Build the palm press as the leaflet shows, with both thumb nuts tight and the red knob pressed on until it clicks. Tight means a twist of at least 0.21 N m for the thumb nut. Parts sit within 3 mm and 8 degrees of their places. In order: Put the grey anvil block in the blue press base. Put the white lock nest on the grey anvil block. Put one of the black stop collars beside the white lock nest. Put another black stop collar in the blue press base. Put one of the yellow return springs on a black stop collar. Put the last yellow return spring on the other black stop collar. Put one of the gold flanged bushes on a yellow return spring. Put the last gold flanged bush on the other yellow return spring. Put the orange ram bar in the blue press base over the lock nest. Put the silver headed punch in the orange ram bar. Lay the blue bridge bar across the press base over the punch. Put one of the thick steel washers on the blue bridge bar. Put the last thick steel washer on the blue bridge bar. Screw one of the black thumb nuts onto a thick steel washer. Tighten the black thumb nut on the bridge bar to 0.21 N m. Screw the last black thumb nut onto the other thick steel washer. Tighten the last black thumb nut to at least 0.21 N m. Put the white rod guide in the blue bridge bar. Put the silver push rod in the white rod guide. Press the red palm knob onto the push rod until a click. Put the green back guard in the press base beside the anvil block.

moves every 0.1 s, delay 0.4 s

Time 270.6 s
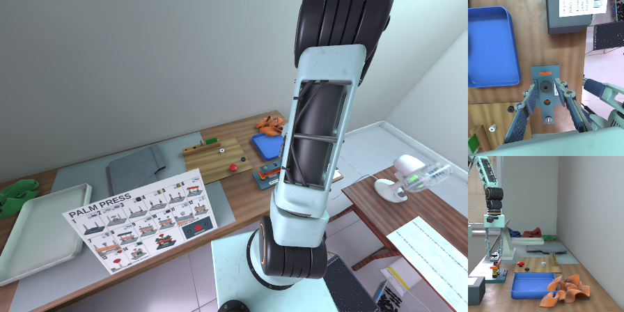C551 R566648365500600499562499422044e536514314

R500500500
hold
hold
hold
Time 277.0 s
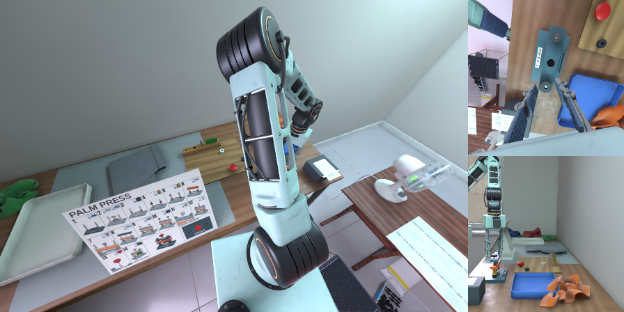C551 R563648369499600500422500563044e510525324

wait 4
R500500500500494500500
R500500500500482500500
R500500500500473500500
R500500500500470500500
R500500500500470501500
R500500500500469501500
R501500500500470500500
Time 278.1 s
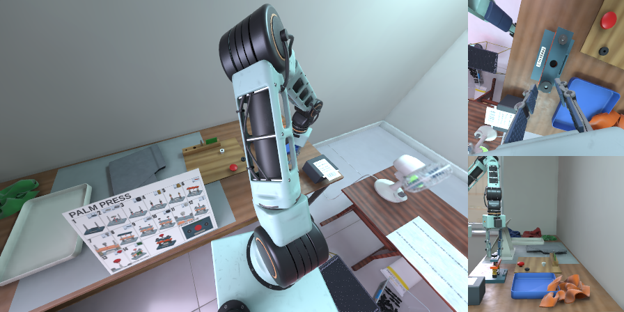C551 R563648369499600499412500548044e511524324

R500500500500470500500
R499500501500470501500
R500499501501469501500
R500499500501469500500
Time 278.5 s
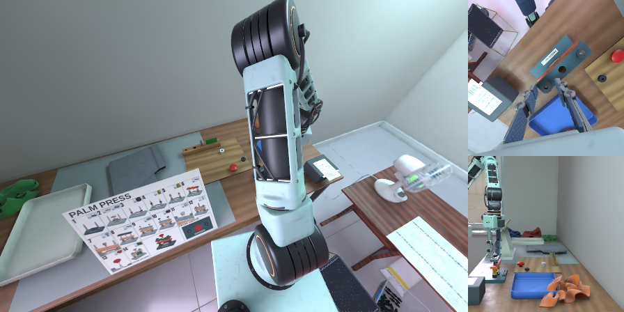C551 R563648368499600499400499509044e516521322

R500500499500470500500
R500500499500470500500
R500500500500470500500
R500500500500469501500
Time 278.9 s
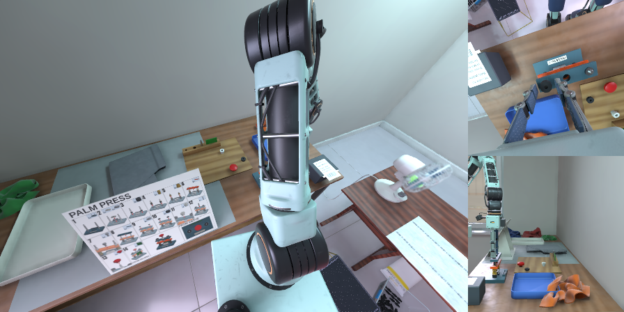C551 R563648367499600499407499463044e521519321

R500500500500470501500
R500500500500470500500
R500500499500469500500
R500500500500470500500
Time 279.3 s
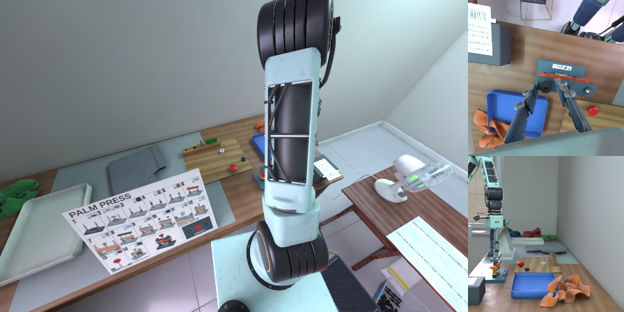C551 R563648366500600499433499425044e525517319

R500500500500470501500
R500500500500470501500
R500500500500470500500
R500500500500469500500
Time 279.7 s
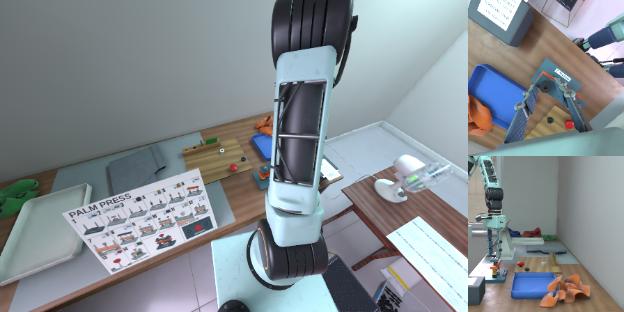C551 R564648365500600498480498402044e529516317

R500500500500469500500
R500500500501470501500
R500500500500470501500
R500500500500470500500
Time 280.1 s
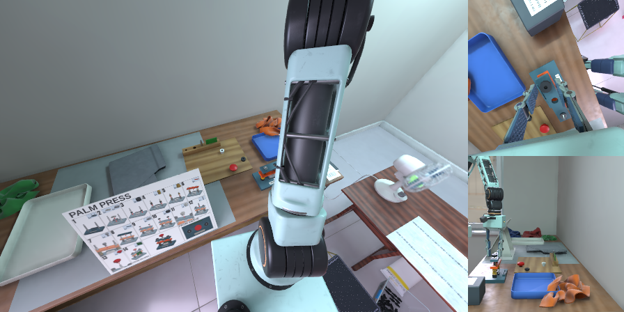C551 R565648365500600498525498403044e532515316

R500500501500476500500
R500500500500488500500
hold
hold
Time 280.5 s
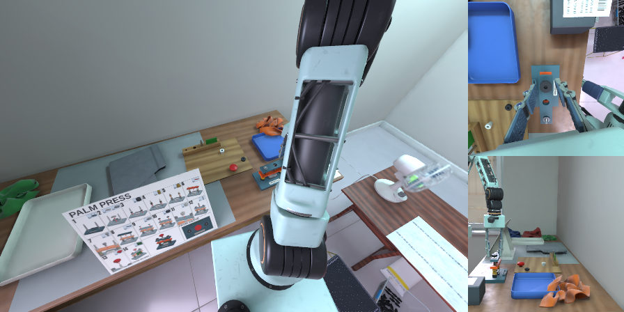C551 R567648365500600499566499425044e536514314

hold
hold
hold
hold
R500500500500500500460
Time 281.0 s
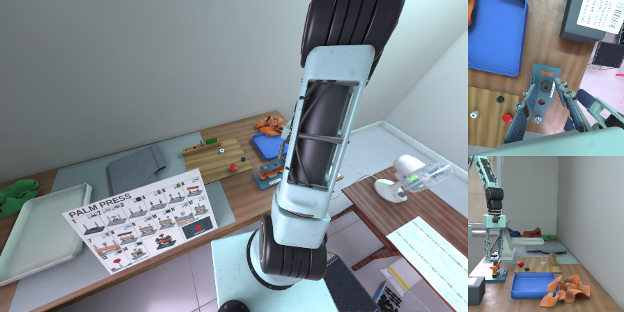C551 R567648366500600499578499437044e538514314

R500500500500500500460
R500500500500500500460
R500500500500500500466
hold
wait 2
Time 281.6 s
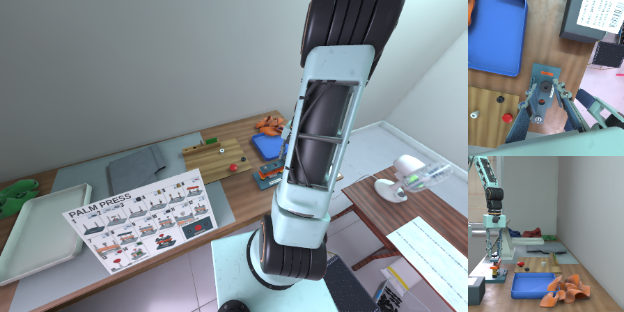C551 R567648366500600499578499437029e538514314

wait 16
R500500500500507500500
R500500500500523500500
R500500500500535500500
R500500500500539500500
R500500500500540500500
